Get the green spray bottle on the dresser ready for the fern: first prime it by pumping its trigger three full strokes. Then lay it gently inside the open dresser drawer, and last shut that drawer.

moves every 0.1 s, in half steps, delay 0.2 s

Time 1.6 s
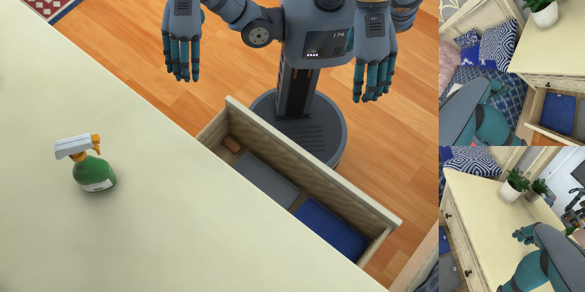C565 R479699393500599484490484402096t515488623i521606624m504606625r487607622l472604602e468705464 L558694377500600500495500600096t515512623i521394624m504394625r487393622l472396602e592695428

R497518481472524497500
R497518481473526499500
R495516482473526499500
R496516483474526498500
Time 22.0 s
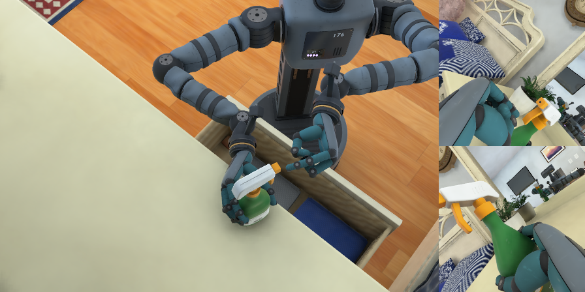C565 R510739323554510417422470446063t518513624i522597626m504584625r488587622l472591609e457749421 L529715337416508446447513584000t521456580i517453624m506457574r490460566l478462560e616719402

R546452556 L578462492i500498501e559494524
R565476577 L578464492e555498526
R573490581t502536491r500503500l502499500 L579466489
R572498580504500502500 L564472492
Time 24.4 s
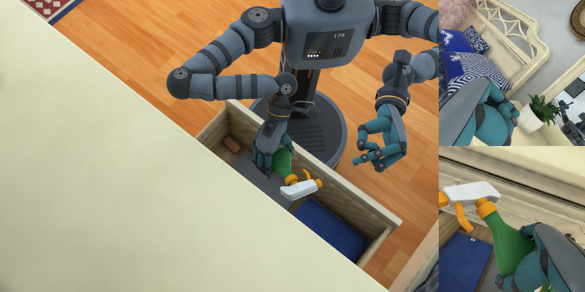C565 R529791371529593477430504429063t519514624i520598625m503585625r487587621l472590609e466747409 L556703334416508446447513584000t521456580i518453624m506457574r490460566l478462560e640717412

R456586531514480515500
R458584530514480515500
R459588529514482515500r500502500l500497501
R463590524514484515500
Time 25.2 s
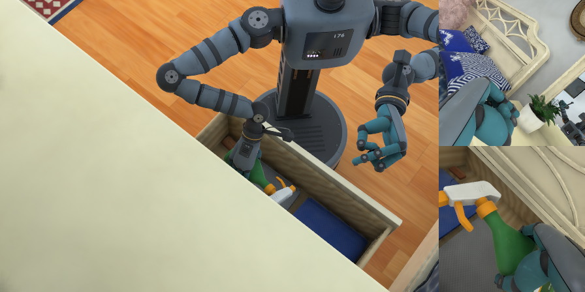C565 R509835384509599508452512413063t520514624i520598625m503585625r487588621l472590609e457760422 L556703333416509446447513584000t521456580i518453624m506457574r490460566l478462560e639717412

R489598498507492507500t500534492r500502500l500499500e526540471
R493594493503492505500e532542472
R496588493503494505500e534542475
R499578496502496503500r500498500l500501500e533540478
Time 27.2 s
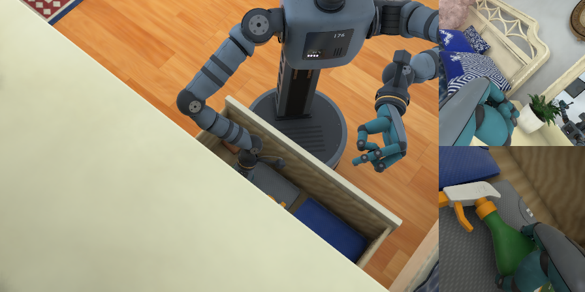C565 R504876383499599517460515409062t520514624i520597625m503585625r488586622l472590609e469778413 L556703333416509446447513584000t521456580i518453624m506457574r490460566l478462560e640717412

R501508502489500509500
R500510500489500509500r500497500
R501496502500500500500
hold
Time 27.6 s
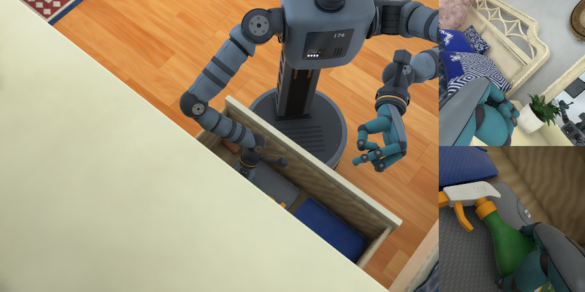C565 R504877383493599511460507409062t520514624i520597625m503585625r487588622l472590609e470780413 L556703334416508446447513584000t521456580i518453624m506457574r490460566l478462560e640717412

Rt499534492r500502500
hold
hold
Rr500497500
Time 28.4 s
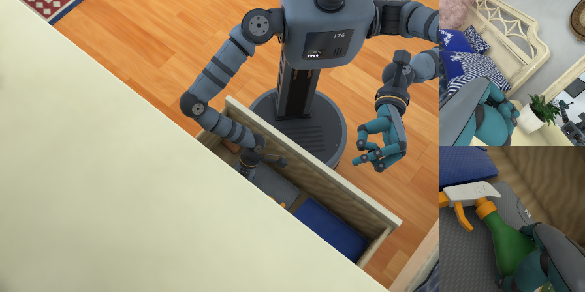C565 R504877383494599512460509409062t520514624i520597625m503585625r487586622l472590609e470780413 L556703333416509446447513584000t521456580i518453624m506457574r490460566l478462560e640717412

Rt499500500i500502500m500502500r500504500l500502499
Rt499501500i500502500m500502499r500504500l500503499
Rt499500500i500503500m500502500r500504500
Rt497489500i500504500m500508500r500508500l500506498
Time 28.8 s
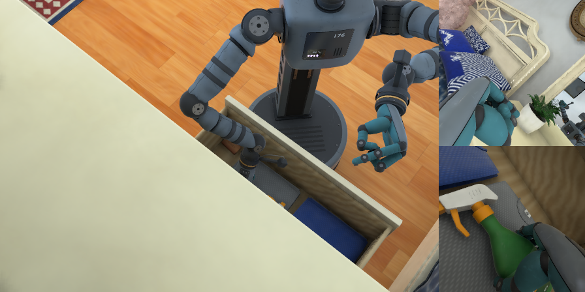C565 R504877383494599512460508409070t520509624i520599625m503588626r487590622l472590609e470781413 L556703333416509446447513584000t521456580i518453624m506457574r490460566l478462560e640717412

Rt496480499i501506498m501515499r500510500l500511495
Rt496481499m501516499r500511500l500511495
Rt497490499m501507499r500506500l499507496
Rt499499500r500502500l500502499
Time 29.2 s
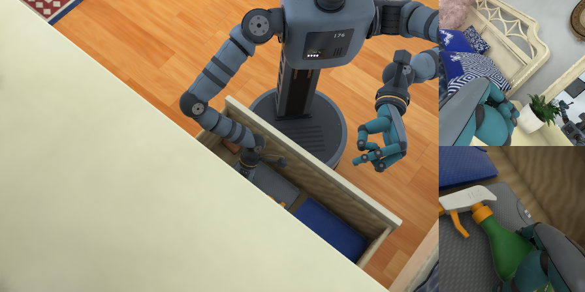C565 R504877383494599512460508409092t517495624i521605624m504599625r487600622l472598605e470780413 L556703333416508446447513584000t521456580i518453624m506457574r490460566l478462560e640717412

Ri500503499r500499500
Rt500502501m500499501
hold
hold
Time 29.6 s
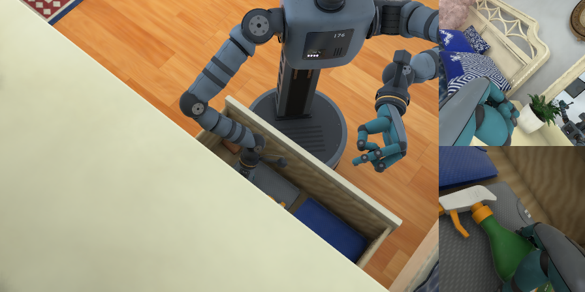C565 R504877383494599512460509409096t515490624i521607624m504603625r487603622l472602604e470780413 L556703333416509446447513584000t521456580i518453624m506457574r490460566l478462560e640717412

Ri500499500m500499500
Rt500498500i500498501m500501500r500502500l500501500
R500476500t500496499m499504500r500504500l500502499
R499440496i500498501
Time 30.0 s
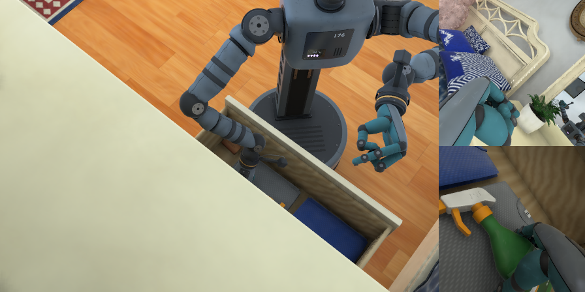C565 R504877383494599512460509409096t515492624i521608623m504603625r487603622l472602603e470780413 L556703333416509446447513584000t521456580i518453624m506457574r490460566l478462560e640717412

R499412496m500503500
R499402503502502499500e467446512
R503396508502504499500e470444513
R507394507502504499500e472448516
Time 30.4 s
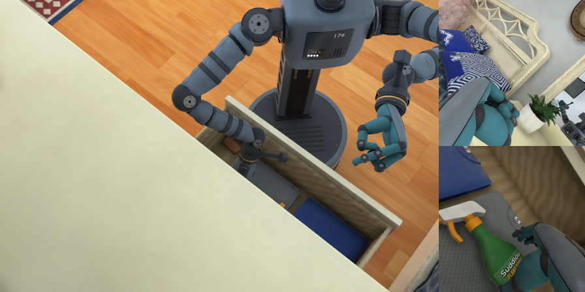C565 R504863382494599512460509409096t515488623i521606624m504607626r487607622l472604602e466775415 L556703333416508446447513584000t521456580i518453624m506457574r490460566l478462560e640717412

R509394506502504496500e477452520
R506394506502504496500
R517398511503504498500
R535406517505506497500
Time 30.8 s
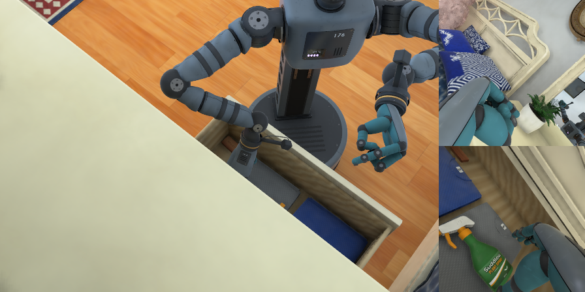C565 R505840384497599513457510410096t515488623i521606624m504607626r487607622l472604602e459763419 L556703334416508446447513584000t521456580i518453624m506457574r490460566l478462560e640717412

R559426524504506495500
R580450531504506495500e548490430
R594476534505508497500e572500409
R600492535504508495500e589514410
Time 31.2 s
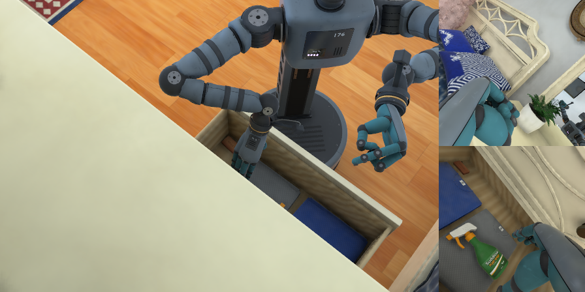C565 R514822388501599515454514412096t515488623i521606624m504607626r487607622l472604602e460757417 L556703333416509446447513584000t521456580i518453624m506457574r490460566l478462560e640717412

R602502538504508495500e603510416
R600504539504506495500e615490424
R599504538504506495500e620482438
R599506538504508495500e621488454
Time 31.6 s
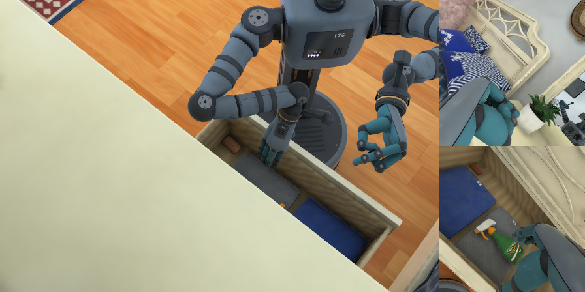C565 R536820396505598518449518416096t515488623i521606624m504607626r487607622l472604602e479759398 L556703333416508446447513584000t521456580i518453624m506457574r490460566l478462560e640717412

R599504538504508495500e616500469
R599504538503506493500e609514483
R598504536503506493500e603522497
R598504536504506495500e597528506
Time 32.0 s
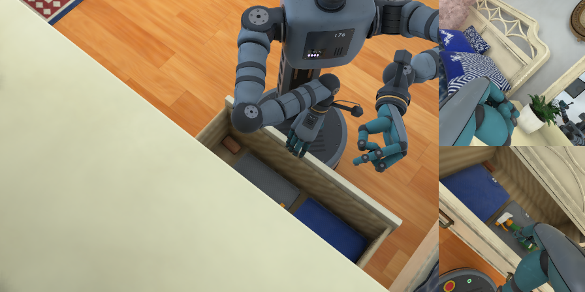C565 R557822404509598520445522419096t515488623i521606624m504607626r487607622l472604602e506756388 L557703333416508446447513584000t521456580i518453624m506457574r490460566l478462560e640716412

R590518534504508492500e579558518
R579538529504508492500e556588528
R550560515504508492500e524598532
R515580497503508493500e483596533
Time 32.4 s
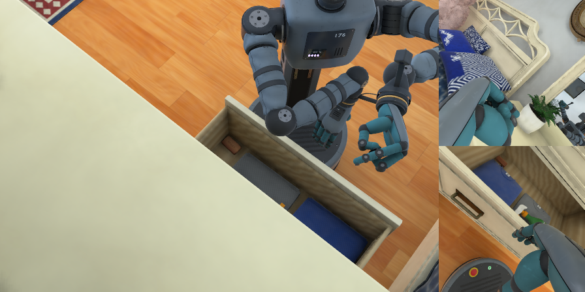C565 R578825412514597522442526423096t515488623i521606624m504607626r487607622l472604602e528764389 L557703334416508446447513584000t521456580i518453624m506457574r490460566l478462560e640717412

R486572483501506494500e458570523
R470548472
R465524465
R467508464
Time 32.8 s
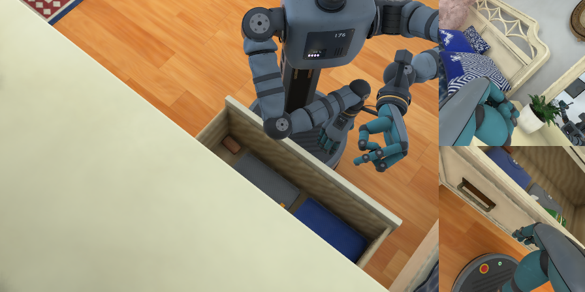C565 R581839410519595524439530427096t515488623i521606624m504607626r487607622l472604602e528783396 L557703334416508446447513584000t521456580i518453624m506457574r490460566l478462560e639717412

R461506459493500504500
R452510448484500513500
R441516436477502520500
R438518431475502521500m500505498
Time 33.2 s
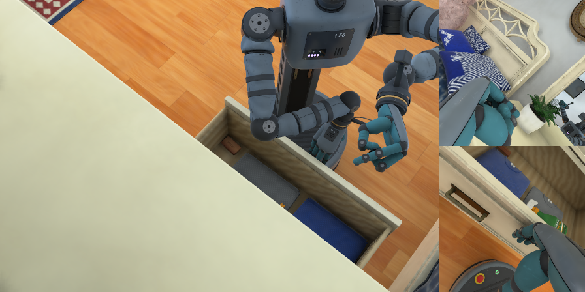C565 R574842402517596521439527425096t515488623i521606624m504603627r487607622l472604602e519783394 L557703334416508446447513584000t521456580i518453624m506457574r490460566l478462560e640717412

R440516434475500521500m500505498 L496500501
R443514435475500521500m500505498
R444512436475500521500m500506498
R442512438474500519500
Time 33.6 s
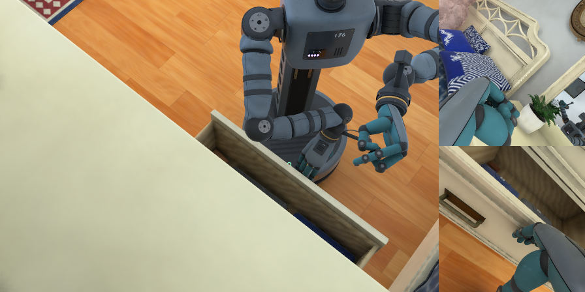C565 R562846387502600503436504423096t515488623i521606624m504604626r487607622l472604602e515780393 L557703333416508446447513584000t521456580i518453624m506457574r490460566l478462560e639717412

R441514436474500519500m501508497
R440516434475502521500m501509497
R442516433475502521500m501510497
R443516435475500521500m500511498
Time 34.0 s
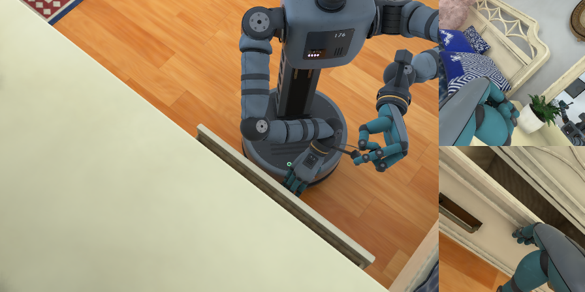C565 R550850373488598486437482424096t515488623i521606624m504602626r487607622l472604602e512780393 L557703334416508446447513584000t521456580i518453624m506457574r490460566l478462560e640717412

R444514436476500518500e491516508
R447512441479500516500m501509498e483526514
R454510451486500512500m501508498e482522512
R463504462
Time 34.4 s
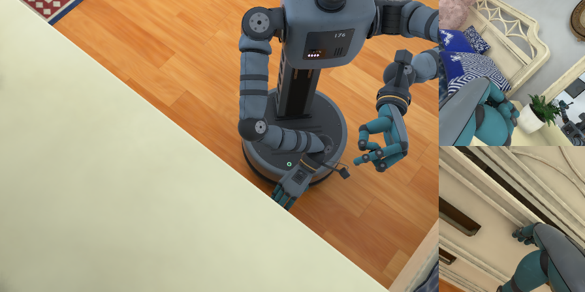C565 R537853359475592470441461430096t515488623i521606624m504607625r487607622l472604602e510782394 L557703333416508446447513584000t521456580i518453624m506457574r490460566l478462560e640717412

R472498468
R474496472m500505499
R480496477
Rm501505500
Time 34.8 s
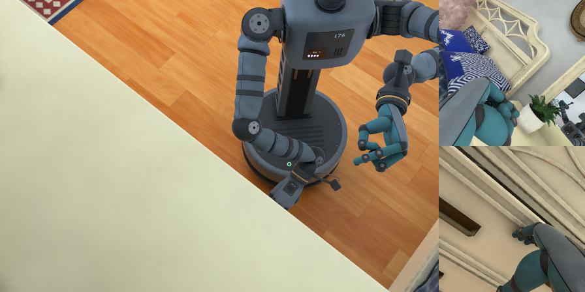C565 R530854351471590466442456432096t515488623i521606624m504608624r487607622l472604602e506784395 L557703334416508446447513584000t521456580i518453624m506457574r490460566l478462560e640717412

hold
Rm500503500
Rm500502500
hold
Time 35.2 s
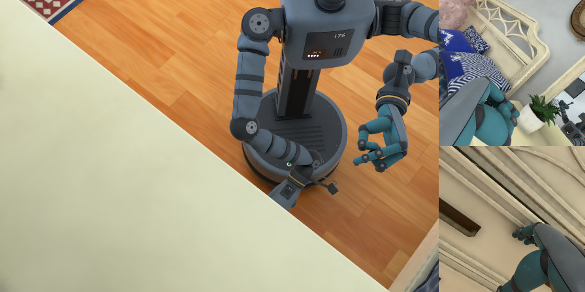C565 R528854348471590466442456432096t515488623i521606624m504609625r487607622l472604602e505783395 L557703334416508446447513584000t521456580i518453624m506457574r490460566l478462560e640717412

Rm500501499
R497500499
R495500496m500500499
R494500494
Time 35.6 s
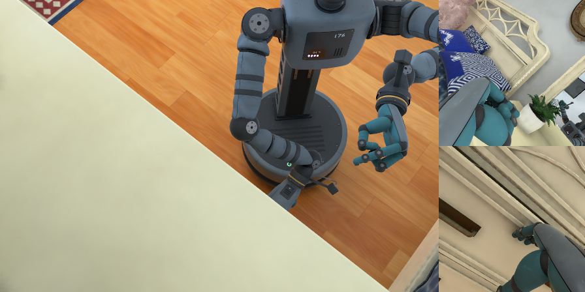C565 R528854348471590466442455432096t515488623i521606624m504609625r487607622l472604602e505783395 L557703334416508446447513584000t521456580i518453624m506457574r490460566l478462560e640717412

R493500493m500501500
R490500492
R490502492
R493502493
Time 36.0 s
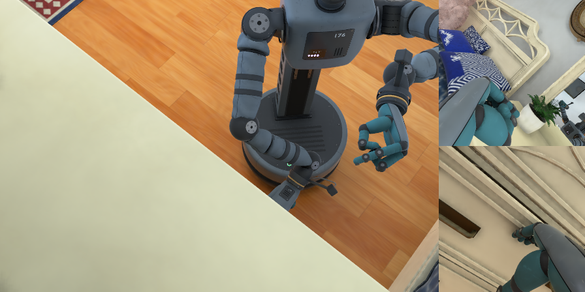C565 R527854347471589466442455432096t515488623i521605624m504606625r487607622l472604602e505783395 L557703334416508446447513584000t521456580i518453624m506457574r490460566l478462560e640717412

R493500493m501503501
R491500494i500501500
R490500492
R490500492
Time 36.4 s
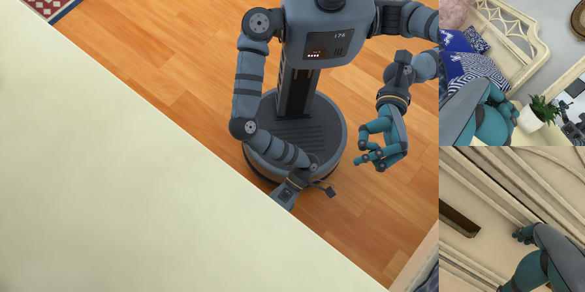C565 R526854346471589466442455432096t515488623i521605624m504606625r487607622l472604602e504782395 L557703333416508446447513584000t521456580i518453624m506457574r490460566l478462560e640717412

R492500491
R492500491m500504499
R492500491
R491500494
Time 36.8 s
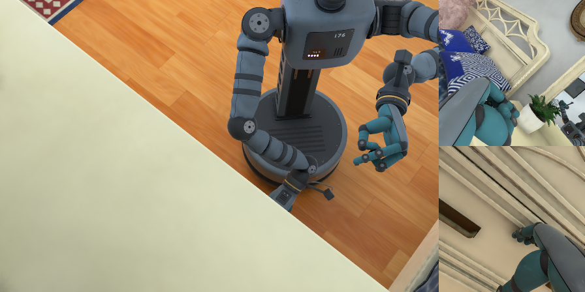C565 R525854344471589466442455432096t515488623i521605625m504605626r487607622l472604602e503782395 L557703334416508446447513584000t521456580i518453624m506457574r490460566l478462560e640717412

R499500503500500500500m500506498
hold
Rm500506498
hold
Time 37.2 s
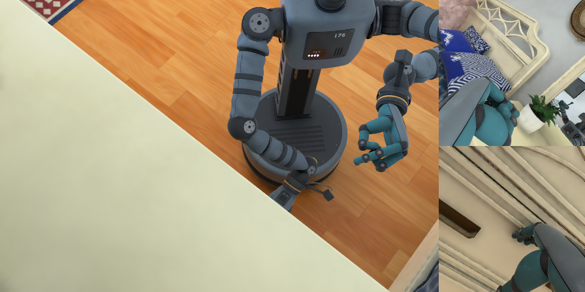C565 R525854344470589466442455432096t515487623i521604625m504606625r487606622l472604602e503782395 L557703333416508446447513584000t521456580i518453624m506457574r490460566l478462560e640717412

hold
hold
R507496510
R518494524
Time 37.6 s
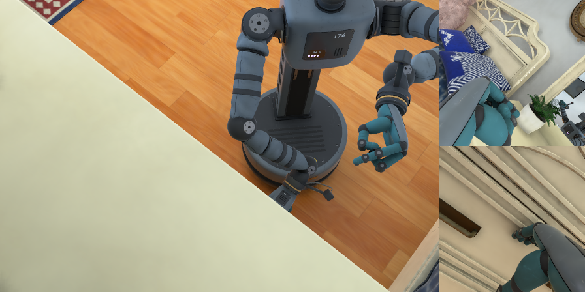C565 R525854344471589466442455432096t515487623i521604625m504606625r487607622l472604602e503782395 L557703333416508446447513584000t521456580i518453624m506457574r490460566l478462560e640717412

R535488539m500501500
R544480548m500497501
R549470556m500496501
R548466555
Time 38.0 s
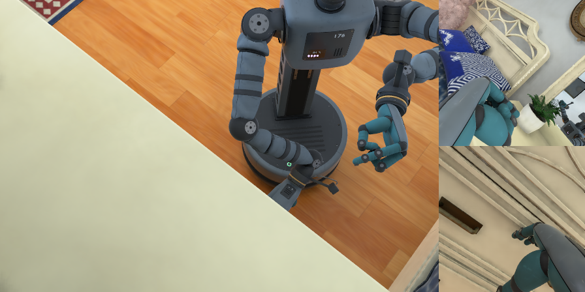C565 R530852349471589466442455432096t515487623i521604625m504610624r487607622l472604602e504783395 L557703333416508446447513584000t521456580i518453624m506457574r490460566l478462560e640717412

R530476535e518496495
hold
hold
hold
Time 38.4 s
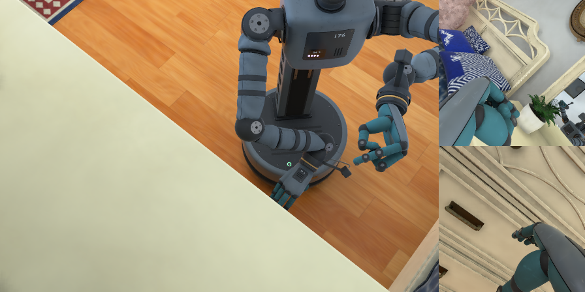C565 R538847358471589466442455432096t515488623i521604625m504607625r487607622l472604602e508783395 L557703334416508446447513584000t521456580i518453624m506457574r490460566l478462560e640717412

hold
hold
hold
R499500503
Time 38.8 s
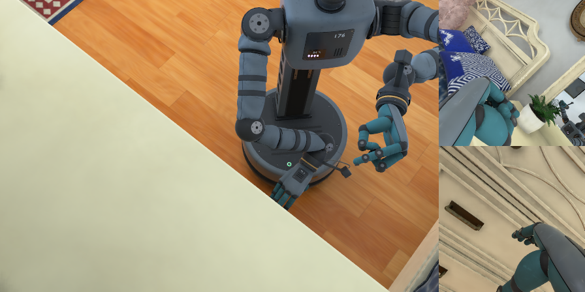C565 R538847358471589466442455432096t515488623i521604625m504607625r487607622l472604602e509783395 L557703333416508446447513584000t521456580i518453624m506457574r490460566l478462560e640717412

hold
hold
hold
hold
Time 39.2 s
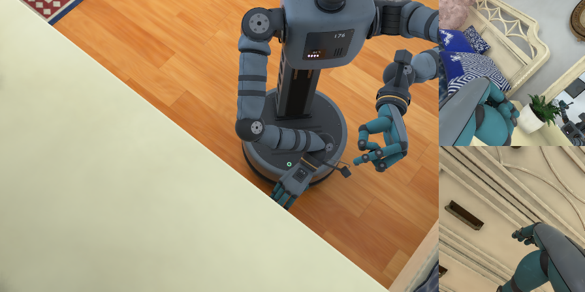C565 R537847359471589466442455432096t515488623i521604625m504607625r487607622l472604602e509783395 L557703334416508446447513584000t521456580i518453624m506457574r490460566l478462560e640717412

hold
hold
hold
hold
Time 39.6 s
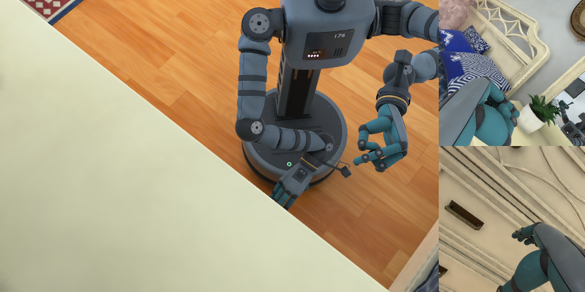C565 R537847359471589466442455432096t515488623i521604625m504607625r487607622l472604602e509783395 L557703334416508446447513584000t521456580i518453624m506457574r490460566l478462560e640717412

hold
hold
hold
hold
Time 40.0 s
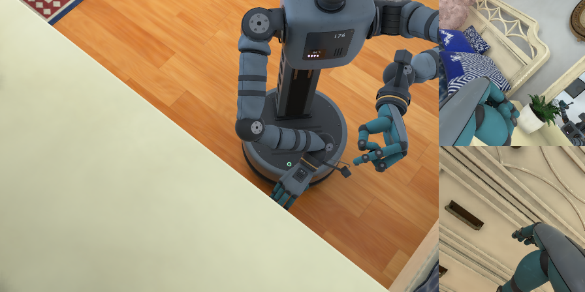C565 R538847359471589466442455432096t515488623i521604625m504607625r487607622l472604602e509783395 L557703334416508446447513584000t521456580i518453624m506457574r490460566l478462560e640717412

hold
hold
hold
hold
